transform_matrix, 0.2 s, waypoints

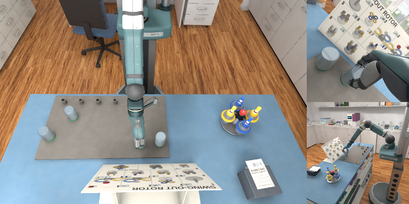R 708 31 81, 0 0 -100, 100 2 0, 41, tips 16 19 124, 21 75 125, 4 76 125. Base. Camera 1039 51 862, -56 5 -83, 2 100 4
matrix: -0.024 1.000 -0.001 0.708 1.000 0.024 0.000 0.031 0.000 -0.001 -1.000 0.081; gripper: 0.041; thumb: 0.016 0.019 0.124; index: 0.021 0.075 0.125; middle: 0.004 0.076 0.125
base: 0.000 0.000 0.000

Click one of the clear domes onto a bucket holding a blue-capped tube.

matrix: -0.023 1.000 -0.001 0.708 1.000 0.023 0.000 0.030 0.000 -0.001 -1.000 0.097; gripper: 0.027; thumb: 0.017 0.041 0.119; index: 0.020 0.061 0.122; middle: 0.004 0.066 0.123
